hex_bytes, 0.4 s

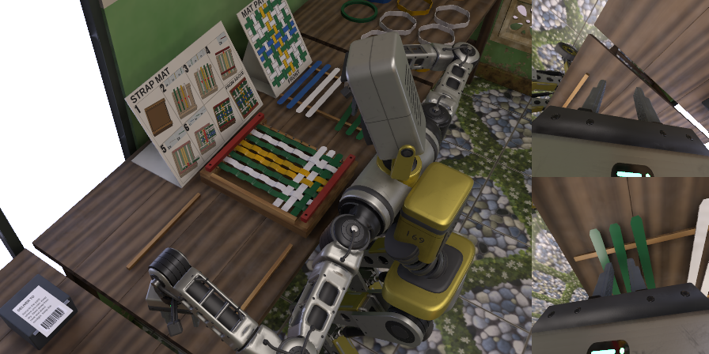R 291 1153 1253, 0 100 0, -82 0 57, 25. L -178 1100 544, 0 100 0, -99 0 11, 50. Base. Camera 1206, 0 76 65, 100 0 0

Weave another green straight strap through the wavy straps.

3A572C82C7FE8127E5C5C8008008008008008008C4800800800
